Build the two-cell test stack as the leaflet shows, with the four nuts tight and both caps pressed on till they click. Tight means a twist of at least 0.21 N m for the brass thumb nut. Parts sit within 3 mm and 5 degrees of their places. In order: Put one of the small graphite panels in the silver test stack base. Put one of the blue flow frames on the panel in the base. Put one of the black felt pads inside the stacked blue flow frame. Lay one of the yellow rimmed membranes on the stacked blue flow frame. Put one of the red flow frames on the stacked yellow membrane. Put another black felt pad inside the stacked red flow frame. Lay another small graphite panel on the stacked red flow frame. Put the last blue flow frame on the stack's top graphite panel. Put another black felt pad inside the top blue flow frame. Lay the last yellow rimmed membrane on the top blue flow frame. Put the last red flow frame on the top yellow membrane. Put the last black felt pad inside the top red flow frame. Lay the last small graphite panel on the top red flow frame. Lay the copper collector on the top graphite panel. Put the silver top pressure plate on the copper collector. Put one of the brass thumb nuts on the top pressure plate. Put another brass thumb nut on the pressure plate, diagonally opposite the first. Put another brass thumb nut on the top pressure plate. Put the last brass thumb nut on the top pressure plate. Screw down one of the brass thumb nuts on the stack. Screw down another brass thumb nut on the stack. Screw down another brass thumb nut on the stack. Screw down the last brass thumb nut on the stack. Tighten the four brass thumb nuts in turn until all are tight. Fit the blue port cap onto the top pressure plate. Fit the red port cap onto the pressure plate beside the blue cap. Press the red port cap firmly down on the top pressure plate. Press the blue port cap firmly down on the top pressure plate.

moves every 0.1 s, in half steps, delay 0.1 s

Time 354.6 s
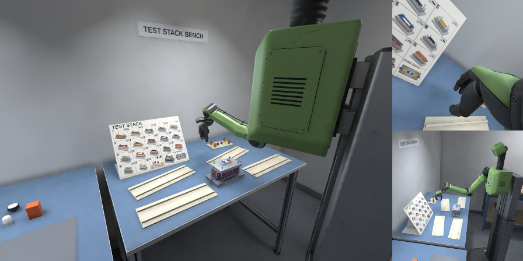C519 R520601512515599502472502596036t515521624i524572625m506572625r490540566e574567442

R546482598503528503500
R548480598503528503500
R551476593503528505500
R556474590504528507500
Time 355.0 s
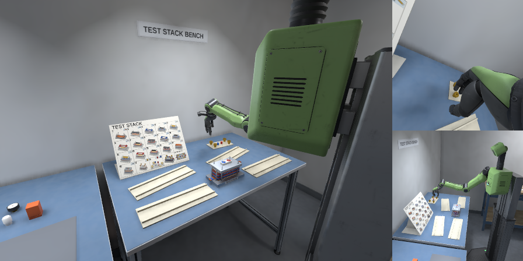C519 R529597534512599500493501600036t515521624i524572625m506572625r490540566e570556453

R559472585504530509500
R557470577503528512500
R546476557502520510500
R531484534503512505500
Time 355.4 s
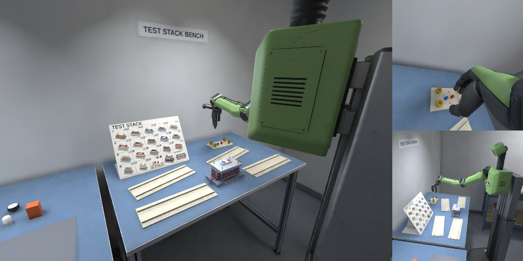C519 R540591551505600499514500599036t515521624i524572625m506572625r490540566e568543462

R515492513503506503500
R505496503
hold
hold
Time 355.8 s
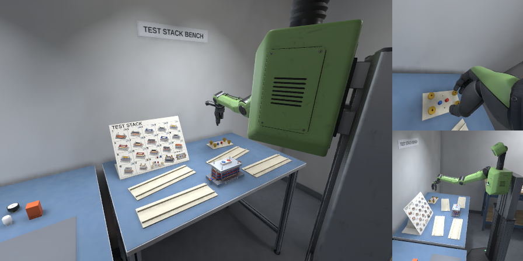C519 R543590555503600500518499598036t515521624i524572625m506572625r490540566e569541462

hold
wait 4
R498504499
R498512499e500514500
R500526498e500530500
